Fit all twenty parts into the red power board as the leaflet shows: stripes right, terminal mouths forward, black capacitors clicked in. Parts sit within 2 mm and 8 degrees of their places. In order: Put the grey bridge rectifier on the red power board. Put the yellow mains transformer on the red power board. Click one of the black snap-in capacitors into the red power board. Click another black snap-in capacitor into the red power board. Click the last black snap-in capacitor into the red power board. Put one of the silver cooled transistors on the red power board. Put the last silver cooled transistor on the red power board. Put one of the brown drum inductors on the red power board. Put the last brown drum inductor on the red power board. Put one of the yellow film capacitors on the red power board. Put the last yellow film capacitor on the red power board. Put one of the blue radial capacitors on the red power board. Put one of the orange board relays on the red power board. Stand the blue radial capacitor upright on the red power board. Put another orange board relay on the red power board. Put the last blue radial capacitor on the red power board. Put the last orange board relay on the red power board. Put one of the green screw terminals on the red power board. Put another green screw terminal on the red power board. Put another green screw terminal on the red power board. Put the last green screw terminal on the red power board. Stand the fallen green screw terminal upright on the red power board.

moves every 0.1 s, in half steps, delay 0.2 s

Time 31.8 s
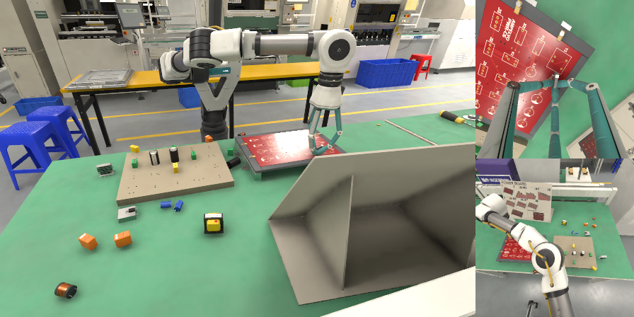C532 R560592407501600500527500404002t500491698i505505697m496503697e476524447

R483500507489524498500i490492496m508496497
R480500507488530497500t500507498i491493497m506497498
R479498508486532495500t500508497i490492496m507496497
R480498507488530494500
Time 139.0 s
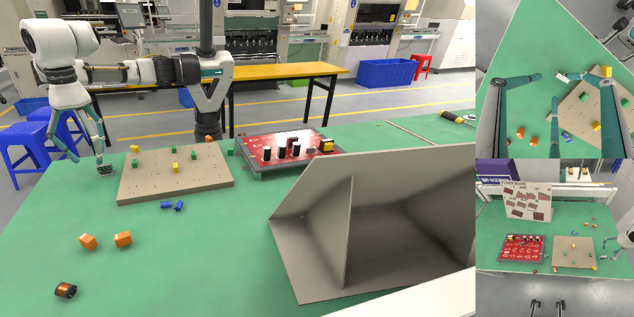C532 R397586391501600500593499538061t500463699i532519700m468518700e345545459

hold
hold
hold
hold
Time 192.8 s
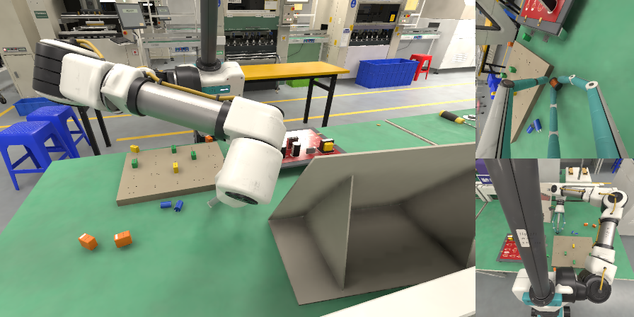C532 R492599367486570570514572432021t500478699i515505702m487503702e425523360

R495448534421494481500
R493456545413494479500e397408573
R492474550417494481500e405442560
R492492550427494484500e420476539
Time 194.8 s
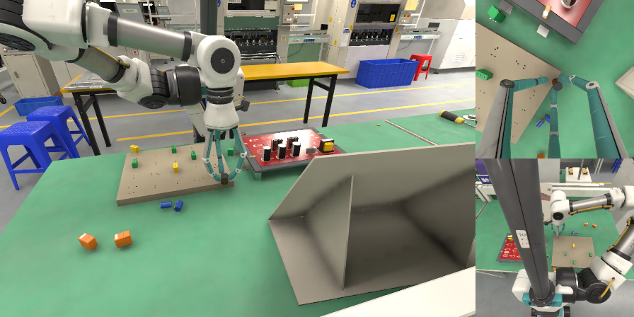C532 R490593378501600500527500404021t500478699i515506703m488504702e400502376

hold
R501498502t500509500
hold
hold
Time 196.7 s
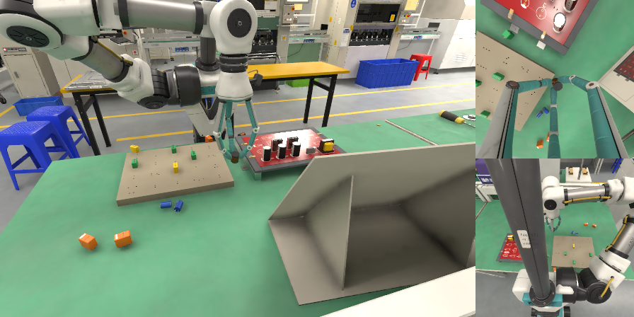C532 R499577382500600499527499404015t500487699i515506703m488504702e407500375

R634492598495496504500
R632496599495498504500
R633496601495498504500
R633502601494496502500e651486551
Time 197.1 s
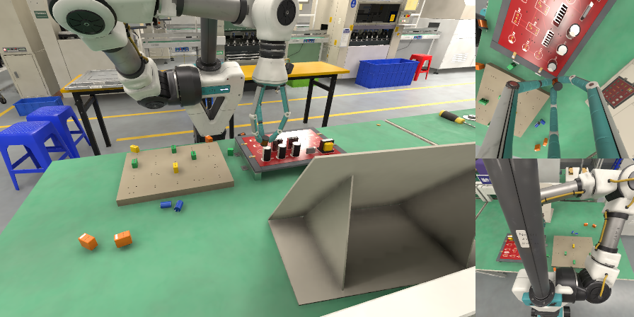C532 R520574396497600496529497404015t500487699i515506703m488504702e431495376

R634508598e648492560
R626518594496496501500e639506557
R613528583e632536538
R583544563498498501500e602548517
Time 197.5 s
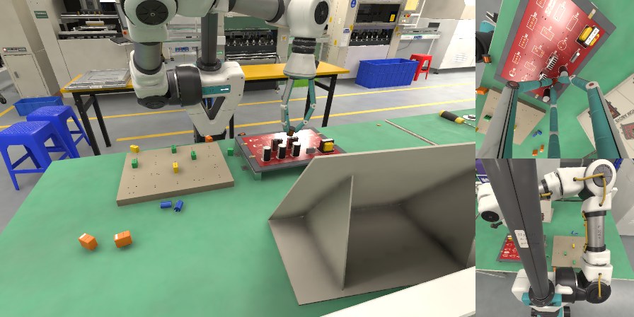C532 R541574412495600493531495405015t500487699i515506703m488504702e457492385

R555558541e571548502
R528558522
R511548512
R504532505
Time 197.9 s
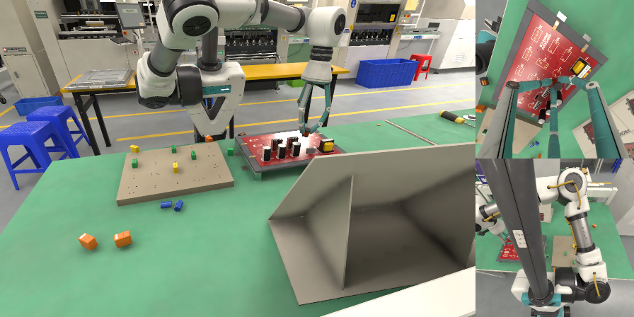C532 R554582422493599492532494405015t500487699i515506703m488504702e475497390

R500516503
R500504503499500498500
hold
hold
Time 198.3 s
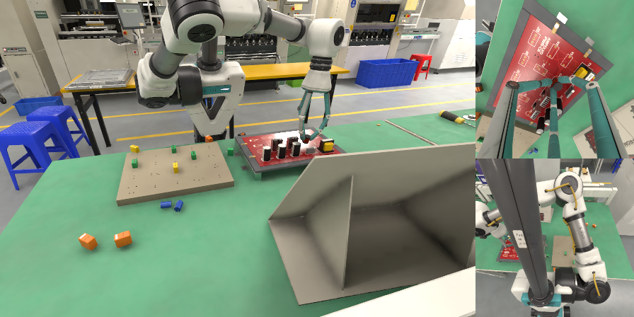C532 R555587423494599492532494405015t500487699i515506703m488504702e478500390

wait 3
R498498501
hold
hold
R500498500
hold
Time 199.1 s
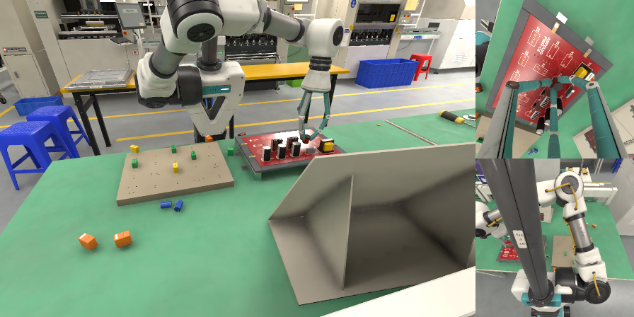C532 R555587423494599491532494405015t500487699i515506703m488504702e478500390

hold
R498502504490500497500
R497506510472498493500
R497508512464496492500e515478534
R498508511e516498515
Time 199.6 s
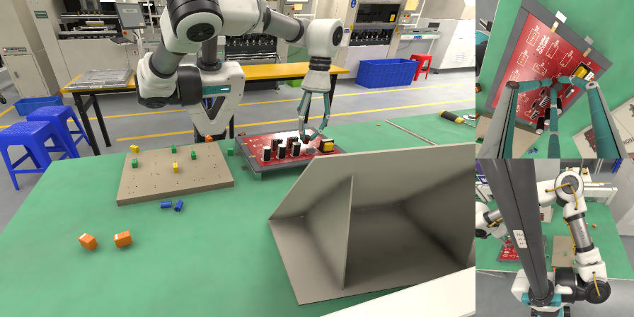C532 R555587422495599489532491406015t500487699i515506703m488504702e478500390

R499506506485498496500e512514496
R501506502
R501504502
R500504503
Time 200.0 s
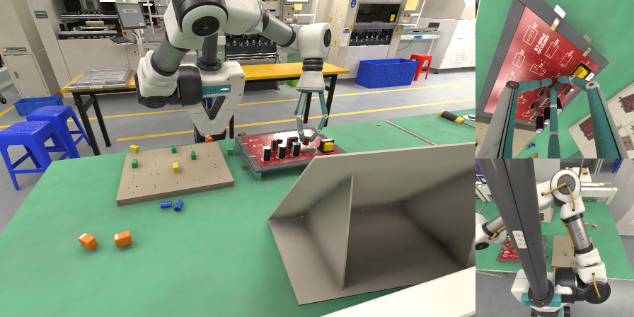C532 R555589422499597475533477408015t500487699i515506703m488504702e480497394

R498506501
R498508501
R500508503
R501498502
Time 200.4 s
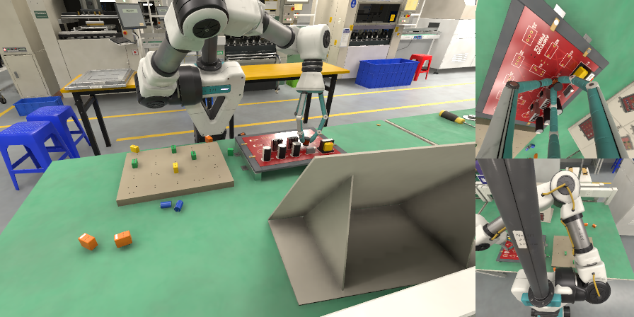C532 R555589422499597474533476409015t500487699i515506703m488504702e480498393

R501496502
hold
hold
hold
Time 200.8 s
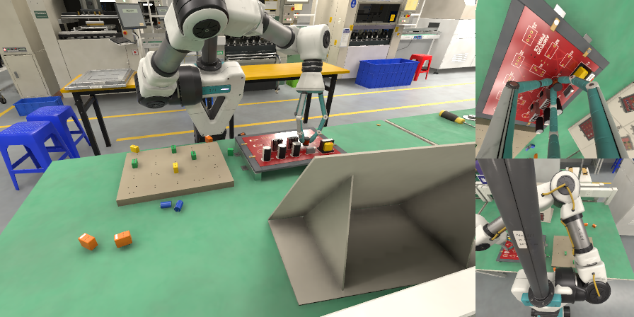C532 R555589422499597475533476409015t500487699i514506702m487504702e480498393

hold
R501498502500500503500
R501498502499500506500
R501498504498500507500
R501500504498500507500
hold
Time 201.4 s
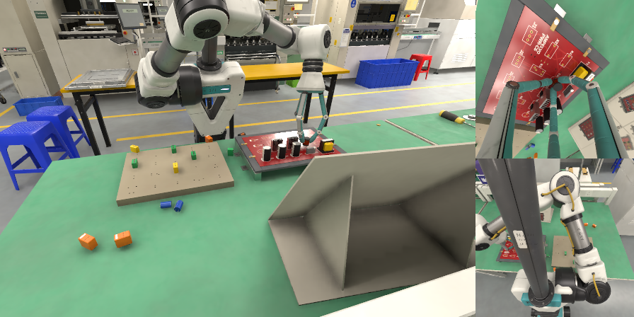C532 R555589422498597474533476409015t500487699i515506703m487504702e481499393

hold
R500500503
R501502502
R501504502
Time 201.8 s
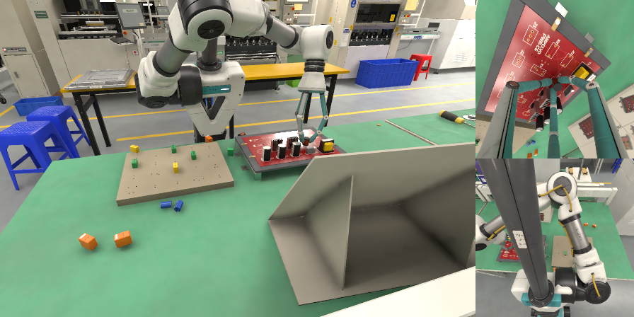C532 R555589423495596474534477409015t500487699i515506703m487504702e482499395

R501506502
R501508502
hold
R501508502
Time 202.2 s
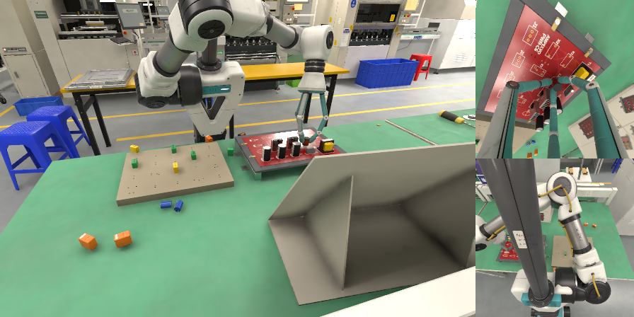C532 R555589423495596473534476409015t500487699i514506702m487504702e483499395

R501498502
hold
hold
hold
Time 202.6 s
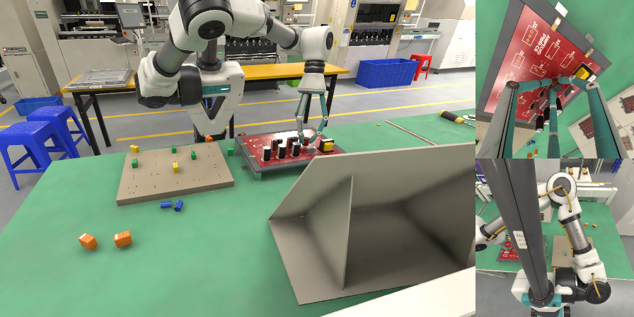C532 R555590423495596473534476409015t500487699i514506702m486503702e483499395

hold
hold
R500500503501500502500
R501498502502500506500
R503498500501500509500
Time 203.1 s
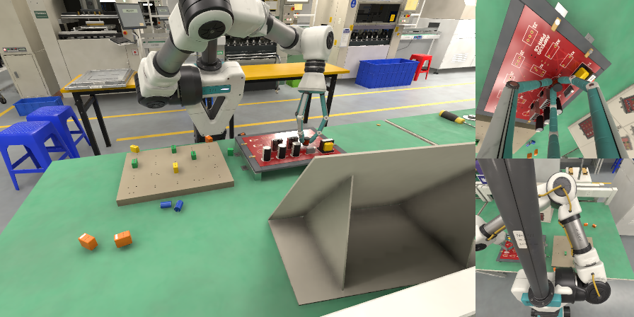C532 R555589423495596473534477409015t500487699i514506702m487503702e483499395

R504500502501500509500
R502500503503500508500
hold
R500500503501498502500
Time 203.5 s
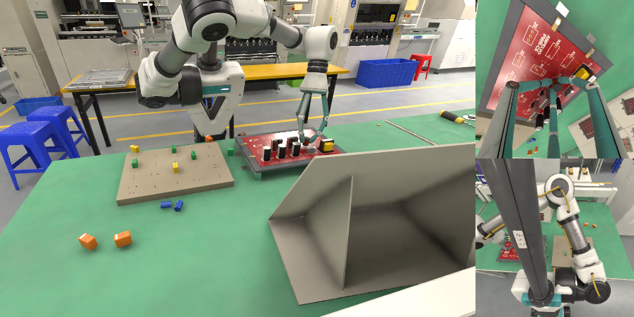C532 R555589423491596474535479409015t500487699i514507702m487503702e484500395

R500500503500488500500
R498500501500480500500
R498500501500472500500
hold
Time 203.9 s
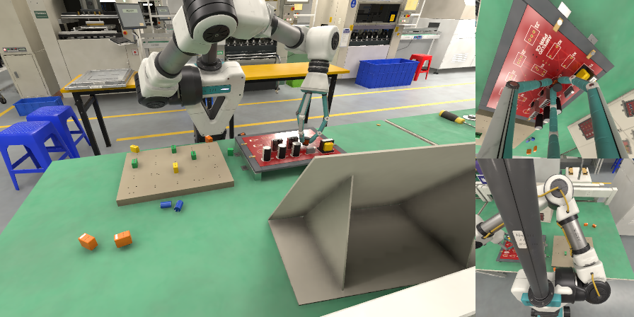C532 R555589423491596475538480410015t500487699i514507702m487503702e485501395

R501500502500504500500
R503500500500532500500
R507500500498550501500
R506500501498550501500
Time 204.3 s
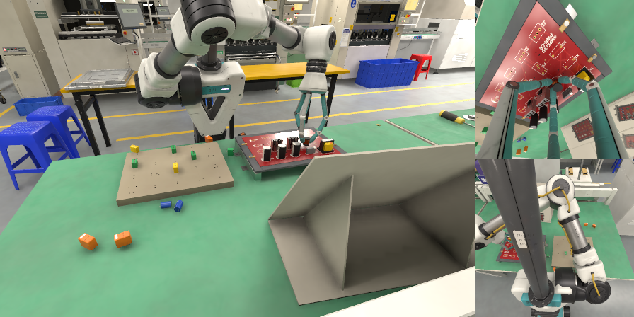C532 R555589423493596474544480412015t500487699i514507702m487503702e484501394

R503500500500526500500
R498500501500500500500
R496502501500482500500e493502490
R497504502500476500500
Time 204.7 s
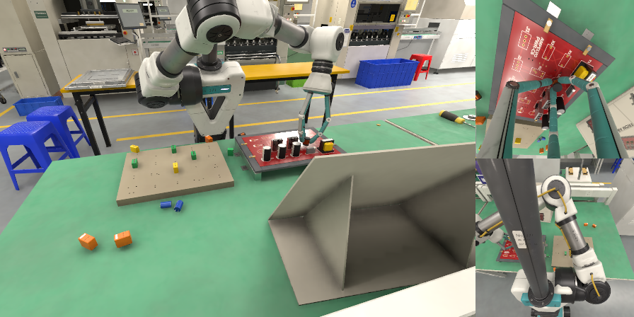C532 R555589423487596476523480405015t500487699i514507702m487503702e486501397

R497506502500480500500
R498508501
R500508500
R501508502
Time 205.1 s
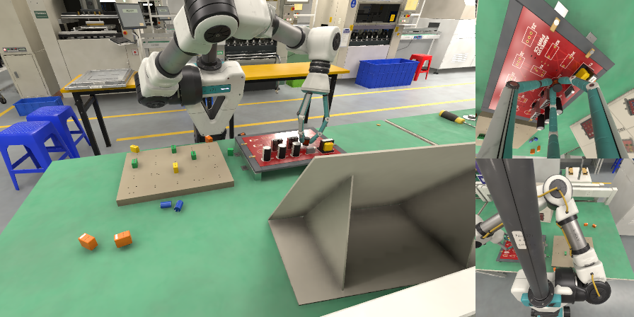C532 R555590423490596475533480408015t500487699i514508702m487502701e486501396

hold
R500504503
hold
hold
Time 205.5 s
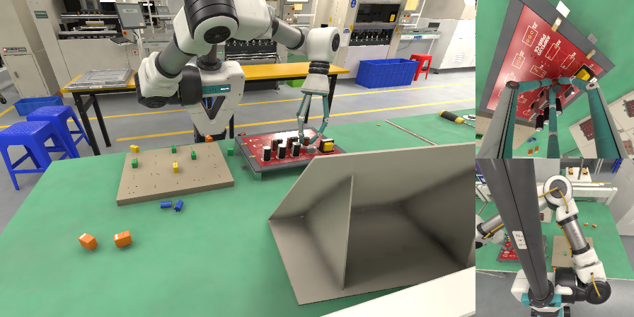C532 R555590423490596475534480408015t500487699i513508702m486502701e486501395

R500500500
R501494502
hold
hold
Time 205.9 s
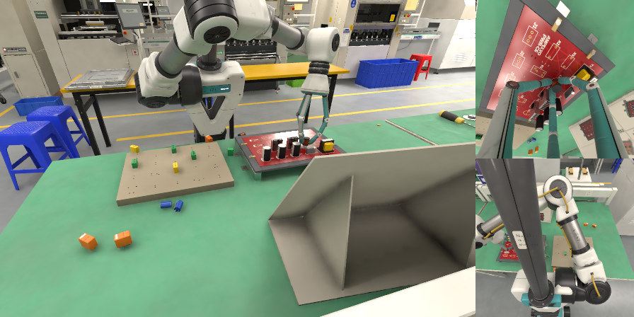C532 R555590423490596475535480408015t500487699i513508702m487502701e485501395

hold
hold
R500498500504502502500
R500496497510504503500
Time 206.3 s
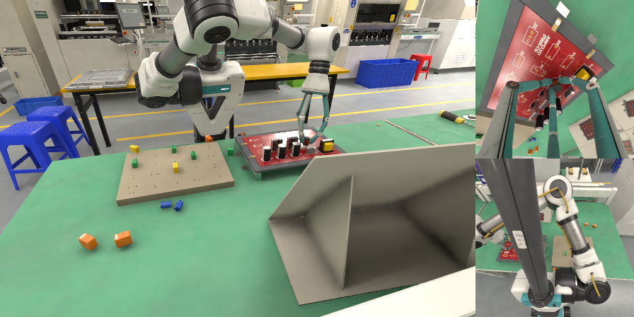C532 R555590423490596475535480408015t500487699i514508703m487502701e485501395

R499498498512504503500
R497498500510504503500
hold
R497498502503500500500
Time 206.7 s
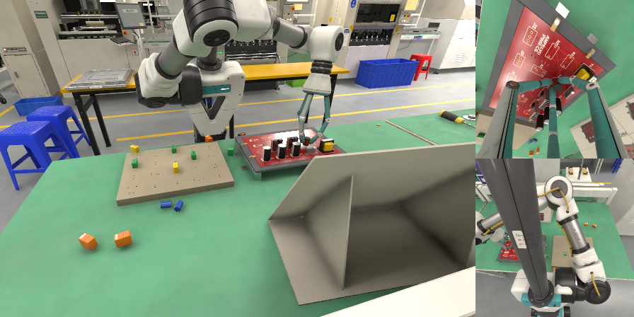C532 R555590423488597480533485407015t500487699i514508703m487502701e485502394

R498500501501488502500
R498500501500474500500
R498500501500462500500
R498500501500464500500
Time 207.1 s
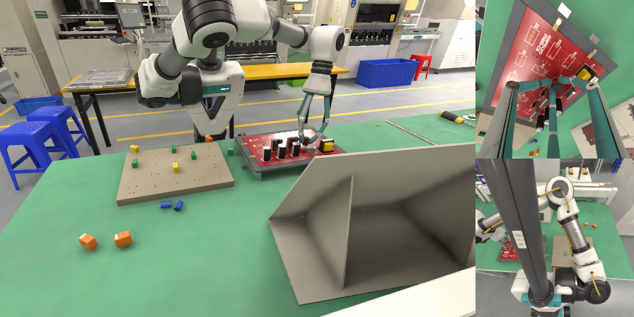C532 R555590423488598481536487408015t500487699i514508703m487502701e485503393

R500498500500498500500e497498500
R503498500500536500500
R506498501500568500500
R507498500500574500500
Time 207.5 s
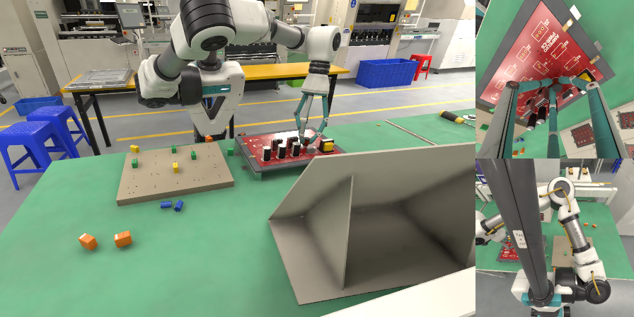C532 R555590422490598480547487413015t500487699i514507703m487502701e484504391

R504498499500546500500
R500498500500508500500
R497500502500476500500
R497500502500464500500
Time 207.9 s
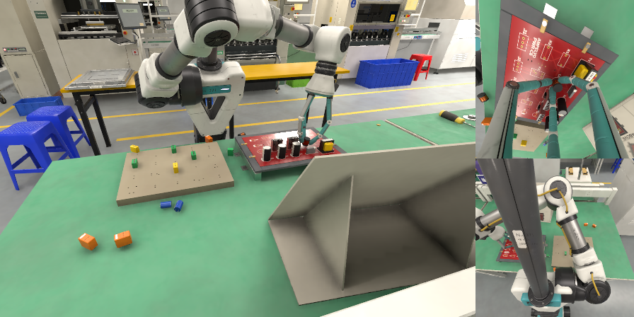C532 R555590422484598485516487402015t500487699i515507703m488502701e486503394

R498502504500470500500
R500502503
R500504503
hold
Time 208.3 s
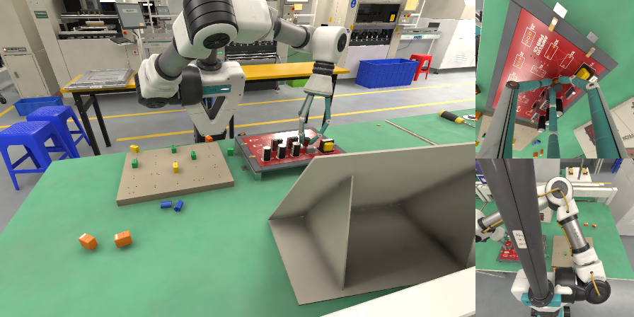C532 R555590422487598482531487406015t500487699i515507703m488502701e485504393

R498506501
hold
R498506501
hold
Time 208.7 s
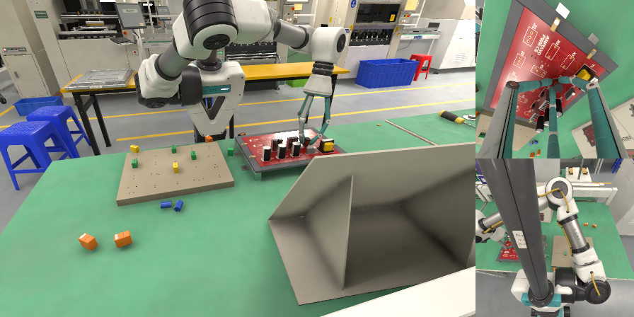C532 R555591422487598482533487406015t500487699i515507703m488501701e485504392

hold
hold
R495504504494498492500
R489506505488496477500
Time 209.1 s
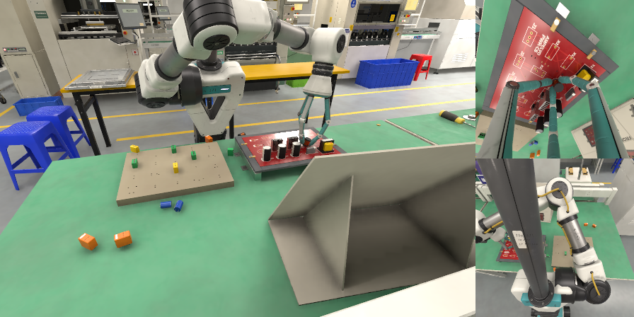C532 R555591422487598482533487406015t500487699i515508703m489501700e485504392

R488506507486494471500e455468489
R488506507e464476492
R494508505496498488500
R497510502
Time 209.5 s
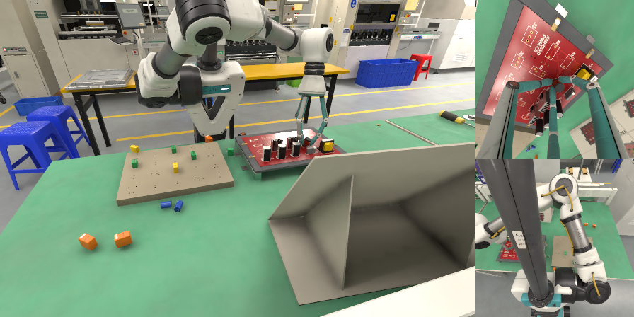C532 R555591423499597477533478408015t500487699i515508703m489501700e482501392

R498510501m509499498
hold
R498510501
hold
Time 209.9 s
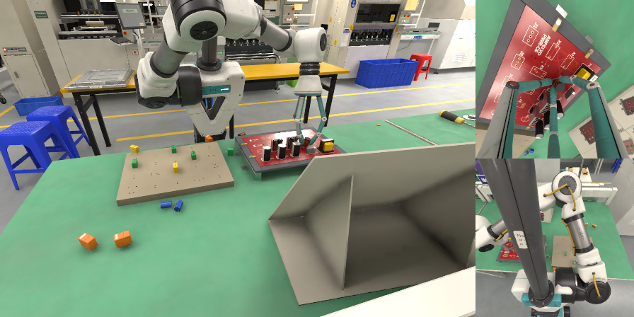C532 R554591423502597475533476409015t500487699i516508703m489502700e479499392

R501500502500500500500
Ri485496496
Rm506499499
Ri486496496
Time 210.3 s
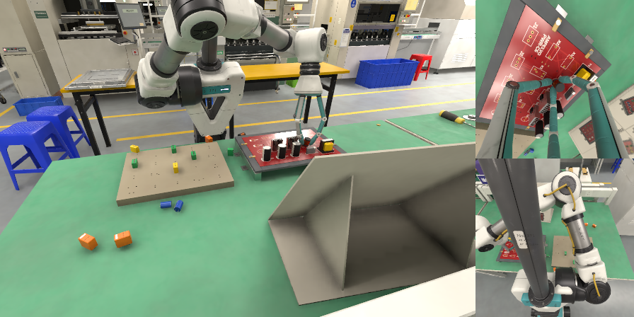C532 R555591423501597475533476409015t500487699i516508703m489502700e479499392

hold
R498500501i488497496m508500498
R498488501i488497497
R498470501
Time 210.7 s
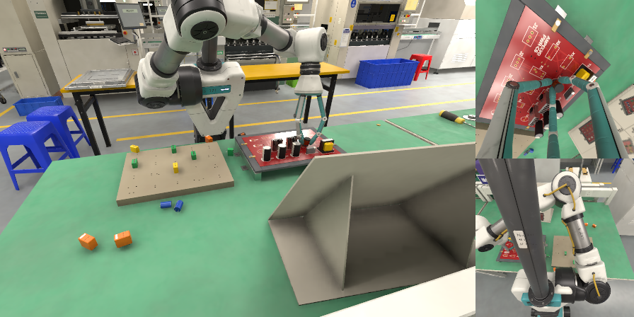C532 R555591423502597475533476409015t500487699i514508703m488501701e479499392

R496444498i489497497
R490420493
R466420468503500500500
R438434436506500501500
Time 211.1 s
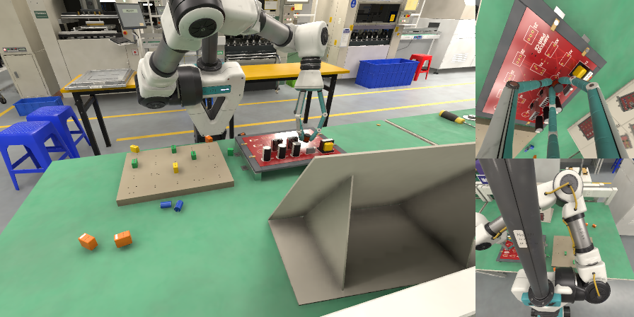C532 R554586422502597475533476409015t500487699i514508703m487501701e478498392

R413454408508500501500e384502429
R400470394511500502500e369514422
R395482391513500501500e362526423
R394490389514500502500e360538427
